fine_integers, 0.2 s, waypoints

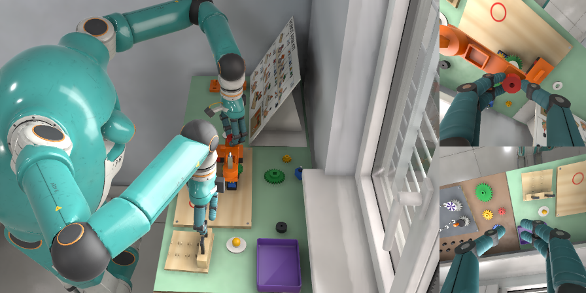R 397 -269 262, 0 0 -100, 13 99 0, 25, tips 0 -21 145, 12 21 146, -12 21 146. L 440 139 168, 0 0 -100, -51 86 0, 22, tips 0 20 145, 12 -19 146, -12 -18 146. Base. Camera 494 -1020 1114, -6 76 -65, 100 6 -3
39714,-26934,26221,2114,31323,-26,2499,0,-2135,14536,1152,2076,14618,-1152,2072,14642,43969,13883,16837,8353,-30259,16,2152,0,1996,14474,1151,-1929,14623,-1151,-1802,14583,0,0,0

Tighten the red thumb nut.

39691,-26959,26231,2114,31319,-22,2527,0,-2116,14533,1152,2065,14623,-1152,2057,14596,43881,13769,16836,8370,-30282,23,690,0,498,13825,1151,-727,14172,-1152,-697,14181,-9,2,0
